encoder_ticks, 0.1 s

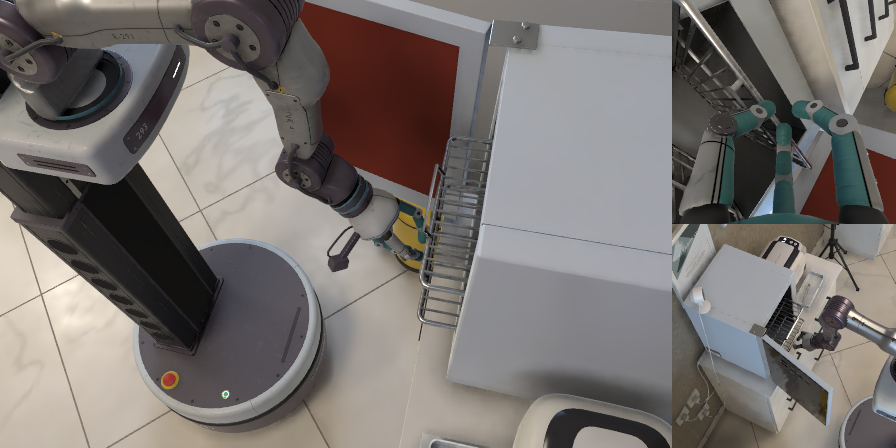R joints 3 72 111 -43 -123, 517 -20 148, 64 -3 -77, -38 85 -35, 19, tips 0 -16 123, 14 8 123, -14 8 123. Torso joints 780. Camera 577 -410 890, -22 47 -86, 96 25 -10
2078,2868,3314,1556,645,19,0,-16,123,14,8,123,-14,8,123,780

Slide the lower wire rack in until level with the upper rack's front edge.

2077,2866,3337,1536,646,26,0,-23,123,20,12,123,-21,12,123,780
